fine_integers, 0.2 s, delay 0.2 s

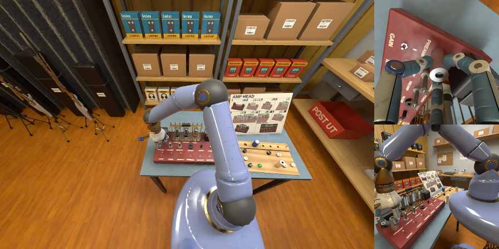R 403 319 103, 2 0 -100, 100 -9 2, 20, tips 0 -15 145, 17 11 145, -16 10 146. Base. Head 0 52. Camera 14 151 793, 61 0 -79, 0 -100 0
40327,31889,10298,23094,21083,315,2010,0,-1547,14517,1672,1065,14544,-1578,1033,14556,0,0,0,11,9092

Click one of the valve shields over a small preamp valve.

40342,31878,9733,23047,21043,427,496,0,-772,14154,-736,237,13245,830,403,13268,10,15,0,7,9093
